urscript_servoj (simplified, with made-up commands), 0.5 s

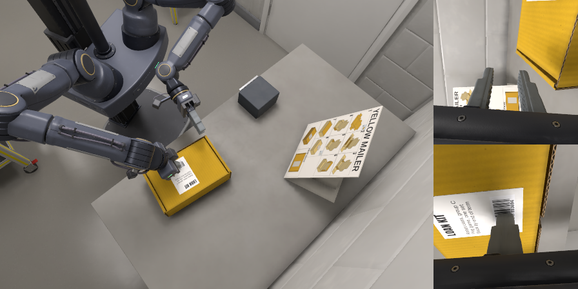R joints 56 39 52 98 -40 51 -50, 492 -305 93, 18 29 -94, -86 52 -1, 0. L joints 1 77 53 109 15 -66 14, 519 -172 152, 82 -50 -26, -22 14 -97, 30. Torso joints 494. Base. Camera 745 -504 964, -17 35 -92, 89 45 0
right: servoj([0.9732, 0.6764, 0.9119, 1.7060, -0.6947, 0.8893, -0.8725])
right: rq_move(255)
left: servoj([0.0093, 1.3489, 0.9247, 1.8960, 0.2585, -1.1548, 0.2523])
left: rq_move(185)
set_torso([0.494])
set_base([0.000, 0.000, 0.0000])

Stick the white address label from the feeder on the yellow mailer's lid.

right: servoj([1.0317, 0.6087, 0.9611, 1.7180, -0.6290, 0.9396, -0.9173])
right: rq_move(162)
left: servoj([0.0625, 1.2800, 0.9448, 1.9667, 0.2846, -1.1430, 0.2510])
left: rq_move(116)
set_base([0.000, 0.000, -0.0001])
